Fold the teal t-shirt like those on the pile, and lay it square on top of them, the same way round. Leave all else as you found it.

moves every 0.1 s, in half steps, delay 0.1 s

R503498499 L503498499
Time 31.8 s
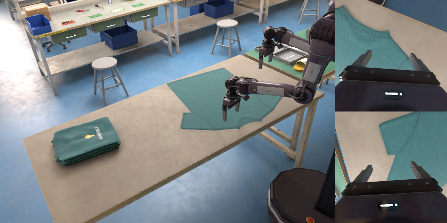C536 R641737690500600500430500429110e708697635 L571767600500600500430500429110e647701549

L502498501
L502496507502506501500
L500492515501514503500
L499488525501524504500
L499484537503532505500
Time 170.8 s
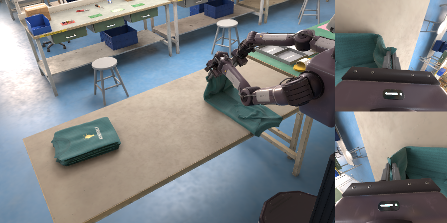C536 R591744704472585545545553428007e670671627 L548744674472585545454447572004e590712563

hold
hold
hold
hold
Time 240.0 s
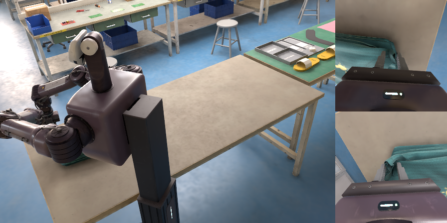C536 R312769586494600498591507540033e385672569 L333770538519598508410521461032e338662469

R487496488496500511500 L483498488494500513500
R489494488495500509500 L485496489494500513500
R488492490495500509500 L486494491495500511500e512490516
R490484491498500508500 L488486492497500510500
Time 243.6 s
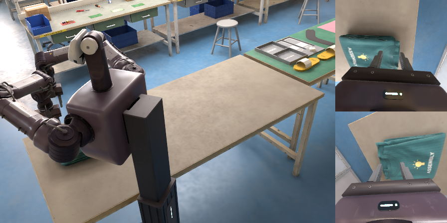C536 R332726587494600498594506533065e410638594 L343725535500600500407500464063e342631463

R570474476501512498500e546476521 L496476453500506500500e490482459
R573474472501512496500e547476517 L497474449500508500500e491482455
R576472471499514496500e548474513 L498472447500508500500e493482454
R578470472499514497500e553478512 L496470446500508500500e494482452
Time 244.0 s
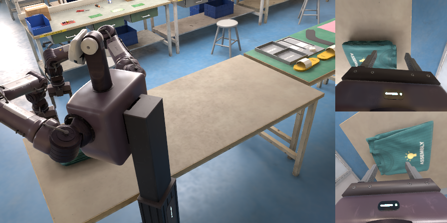C536 R347720582496600499597504524081e423632599 L342720525499600500405500470080e340626452

R578470472501514498500e554476508 L496472446500508500500e496484453
R580472472501514496500e550480507 L498472447500508500500e498484451
R578472472499514496500e548486507 L498472447500508500500
R573472472499514496500e549482503 L497474449499510497500
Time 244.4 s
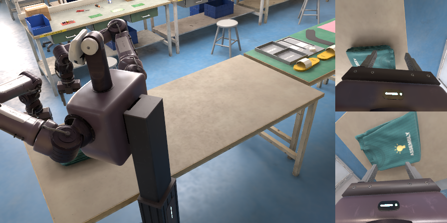C536 R362715577497600500599503515081e433629601 L341715515499600501403499475080e339623443

R569474473501514496500e546486502 L496476453499508497500
R567476475501512496500e544488499 L495476455500506500500
R560478477499510497500e541486496 L496478459499506502500e511480464
R555480479499510497500e536492499 L497480461500506500500e518472470
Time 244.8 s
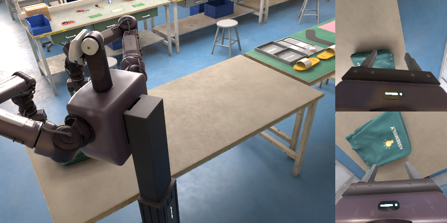C536 R377709572498600500600502505081e445626602 L340709505500600501402500481080e340620432

R547482483501508498500e529500501 L499482468500506500500e514480475
R540486487501506498500 L499486475e508492480
R524492491501504498500 L499492483500502500500
hold
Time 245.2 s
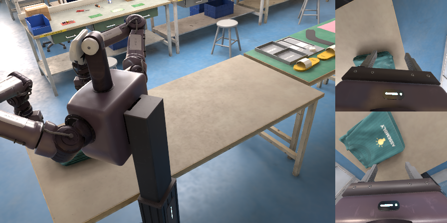C536 R388706568499600500600501498081e453626602 L339706498500600501401500485080e343616425

hold
hold
hold
hold
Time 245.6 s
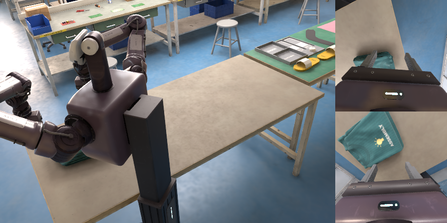C536 R388705568500600500600500498081e453626602 L339705498500600501401500485080e343616425

hold
hold
R501498498
hold
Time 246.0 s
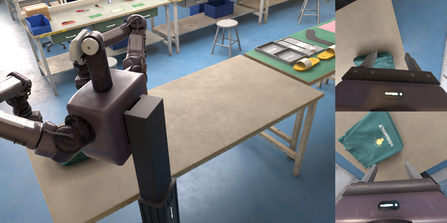C536 R389705568500600500600500498081e453626602 L339705498500600501401500485080e343616425

hold
hold
hold
hold
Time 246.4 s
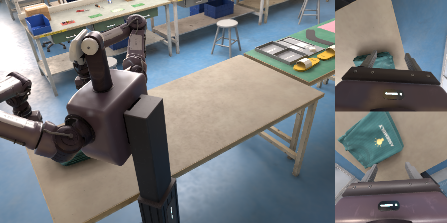C536 R388705568500600500600500498081e453626602 L339705498500600501401500485080e343616425

hold
hold
hold
hold
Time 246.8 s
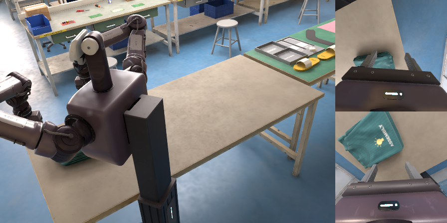C536 R389705568500600500600500498081e453626602 L339705498500600501401500485080e343616425

done
